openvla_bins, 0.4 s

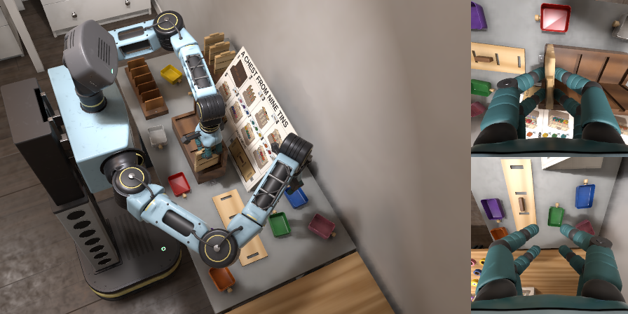R 132 93 1245, -8 51 86, 91 -31 27, 29, tips 19 -22 131, 19 22 131, -19 22 131, -19 -22 131. L -89 -22 1358, -10 52 85, -50 -76 41, 5, tips 19 11 130, 19 -10 131, -19 -10 131, -19 11 131. Base. Camera 1352, 8 -51 -86

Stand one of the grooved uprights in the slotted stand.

128 128 128 128 128 128 66 128 128 128 128 128 128 128 128 128 128 128 128 131 127 132 127 129 127 0 128 128 128 128 128 128 128 128 128 128 128 128 128 128 128
